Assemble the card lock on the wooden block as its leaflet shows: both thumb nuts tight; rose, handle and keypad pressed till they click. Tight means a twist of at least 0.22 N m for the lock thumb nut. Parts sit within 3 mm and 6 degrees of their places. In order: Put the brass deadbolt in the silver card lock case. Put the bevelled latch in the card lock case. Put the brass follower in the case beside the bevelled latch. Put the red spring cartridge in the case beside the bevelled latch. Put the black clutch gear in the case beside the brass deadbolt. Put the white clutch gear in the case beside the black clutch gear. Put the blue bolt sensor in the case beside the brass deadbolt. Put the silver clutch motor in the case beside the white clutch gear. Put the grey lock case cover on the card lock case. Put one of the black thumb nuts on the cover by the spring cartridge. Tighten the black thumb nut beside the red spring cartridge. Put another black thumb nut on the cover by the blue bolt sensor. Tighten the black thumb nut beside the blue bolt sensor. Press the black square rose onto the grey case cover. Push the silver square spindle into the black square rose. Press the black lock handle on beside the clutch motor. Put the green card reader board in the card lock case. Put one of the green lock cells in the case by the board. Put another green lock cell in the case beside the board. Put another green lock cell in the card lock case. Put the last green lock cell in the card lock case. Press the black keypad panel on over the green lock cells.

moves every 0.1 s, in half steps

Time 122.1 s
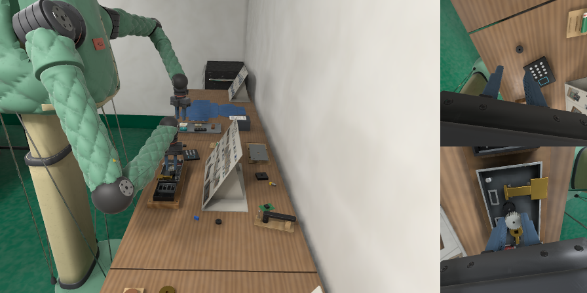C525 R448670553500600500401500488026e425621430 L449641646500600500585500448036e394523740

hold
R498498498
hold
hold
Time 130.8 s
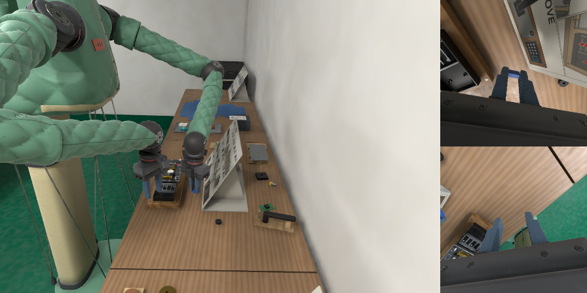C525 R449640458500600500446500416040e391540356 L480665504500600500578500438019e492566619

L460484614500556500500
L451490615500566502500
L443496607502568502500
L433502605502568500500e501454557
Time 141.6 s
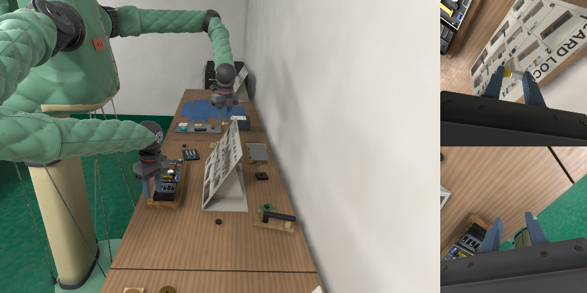C525 R449640457500600500446500416040e391539356 L506613557501600500587500550033e486510673

L395568508500444502500
L401574505500444502500
L407580505500446502500
L412582503500446500500e495582493
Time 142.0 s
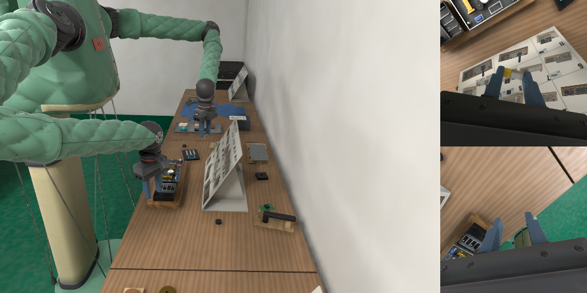C525 R449640458500600500446500416040e391539356 L486630558500600500558500581033e485523675

L416586504500446500500e494584491
L420590503500446500500e489590492
L422594501500446500500
L427592500500448500500
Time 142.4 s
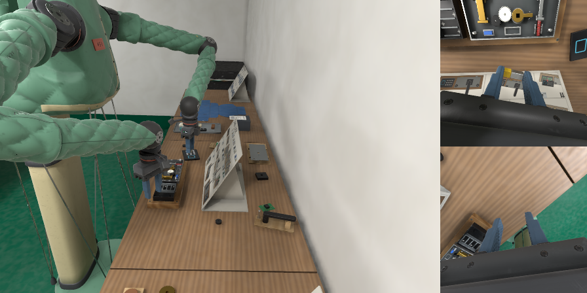C525 R449640457500600500446500416040e391539356 L469650558500600500521500598033e482543674

L433592499500456500500e473598493
L441582501500466498500e476582489
L453568501500480500500e482560488
L467550500498494500500
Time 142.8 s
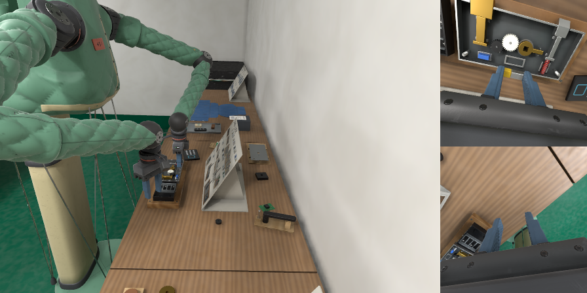C525 R449640458500600500446500416040e391539356 L457668558499600500500500600033e476562672

L482524501
L491508502
hold
hold
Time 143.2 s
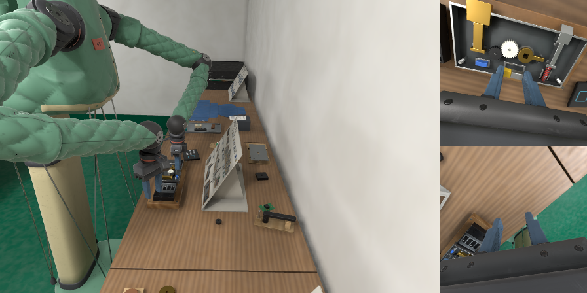C525 R449640458500600500446500416040e391539356 L456670558500600500500500600033e475565672

L499506504507500487500
L501516506512500478500
L499518504510500482500
L498514502504500491500
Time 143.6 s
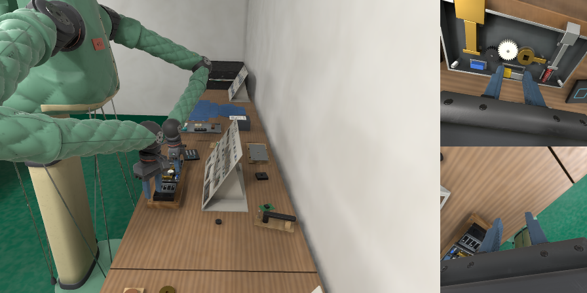C525 R449640457500600500446500416040e391539356 L456673559511599505499495600033e475568668

L494508501
L493502497
L494502497494500509500e504492501
L498500502490500518500
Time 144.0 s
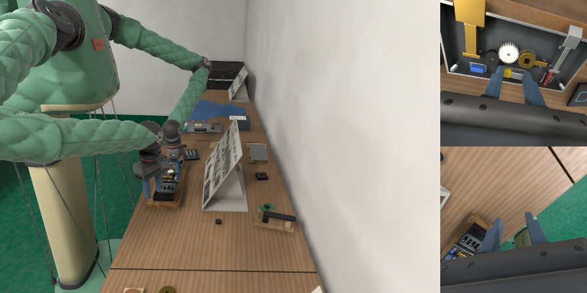C525 R449640458500600500446500416040e391539356 L456675558507600503499497600033e475569668

L500502502492500519500
L501502504494500511500
hold
hold
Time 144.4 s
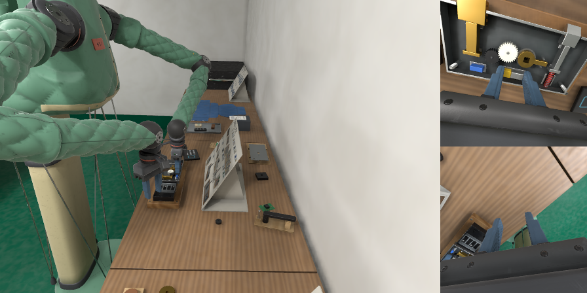C525 R449640457500600500445500416040e391539356 L456675559500600500500500600033e474567671

hold
L500498502500500500500
hold
L500498502500500500514
L500498502500500500507
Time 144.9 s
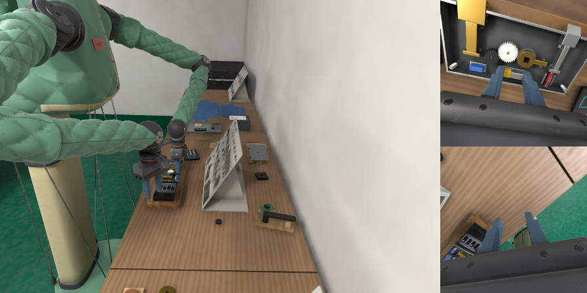C525 R449640457500600500446500416040e391539356 L456675559499600500499500600033e474567671

hold
hold
L498494502
L498472502
